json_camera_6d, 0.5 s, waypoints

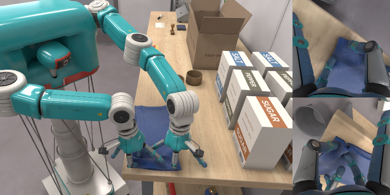R -29 203 675, 17 81 56, 26 -59 76, 21, tips 0 -18 120, 86 0 117, 0 16 120, -87 0 116. L 94 202 666, -1 86 50, -26 48 -84, 36, tips 0 26 123, 90 0 114, 0 -24 123, -97 0 108. Camera 1482, 0 -80 -60
{"right": {"position": [-0.029, 0.203, 0.675], "rotation": [-0.949, -0.014, 0.314, 0.262, -0.589, 0.765], "gripper": 0.021, "thumb": [0.000, -0.018, 0.120], "index": [0.086, 0.000, 0.117], "middle": [0.000, 0.016, 0.120], "ring": [-0.087, 0.000, 0.116]}, "left": {"position": [0.094, 0.202, 0.666], "rotation": [0.965, 0.143, -0.219, -0.261, 0.481, -0.837], "gripper": 0.036, "thumb": [0.000, 0.026, 0.123], "index": [0.090, 0.000, 0.114], "middle": [0.000, -0.024, 0.123], "ring": [-0.097, 0.000, 0.108]}}

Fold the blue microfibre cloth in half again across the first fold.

{"right": {"position": [-0.030, 0.206, 0.676], "rotation": [-0.949, -0.017, 0.314, 0.263, -0.591, 0.763], "gripper": 0.030, "thumb": [0.000, -0.022, 0.123], "index": [0.093, 0.000, 0.111], "middle": [0.000, 0.021, 0.122], "ring": [-0.091, 0.000, 0.112]}, "left": {"position": [0.095, 0.207, 0.669], "rotation": [0.966, 0.143, -0.217, -0.259, 0.481, -0.838], "gripper": 0.040, "thumb": [0.000, 0.025, 0.123], "index": [0.094, 0.000, 0.110], "middle": [0.000, -0.028, 0.124], "ring": [-0.097, 0.000, 0.108]}}
